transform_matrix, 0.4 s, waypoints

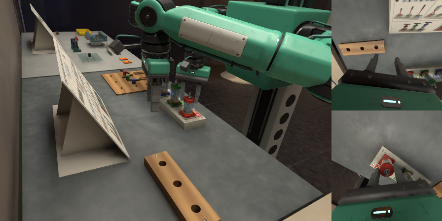R 427 38 95, 1 0 -100, 72 -69 1, 41. L 646 179 185, 0 0 -100, -26 -96 0, 49. Base. Camera 888 659 453, -45 -76 -48, -88 47 7
right matrix: 0.693 0.721 0.005 0.427 0.721 -0.693 -0.004 0.038 0.001 0.006 -1.000 0.095; gripper: 0.041
left matrix: 0.965 -0.264 0.001 0.646 -0.264 -0.965 -0.001 0.179 0.001 0.001 -1.000 0.185; gripper: 0.049
base: 0.000 0.000 0.000

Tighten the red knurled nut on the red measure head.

right matrix: 0.989 -0.147 0.003 0.427 -0.147 -0.989 0.006 0.038 0.002 -0.006 -1.000 0.094; gripper: 0.001
left matrix: 0.964 -0.264 0.002 0.646 -0.264 -0.964 0.000 0.179 0.002 0.000 -1.000 0.185
